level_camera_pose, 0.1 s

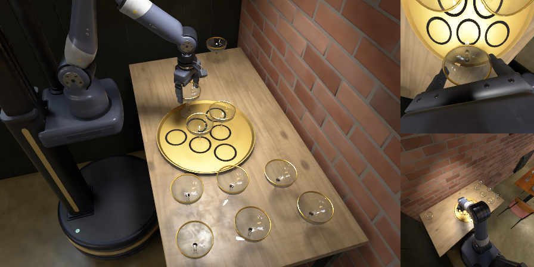R -50 742 885, -1 100 1, -53 0 -85, 98. Base. Camera 888, 0 74 67, 100 1 0
R488685471499600501447500415098 B500500500

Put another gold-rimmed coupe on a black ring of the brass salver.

R492688465499600501445500417095
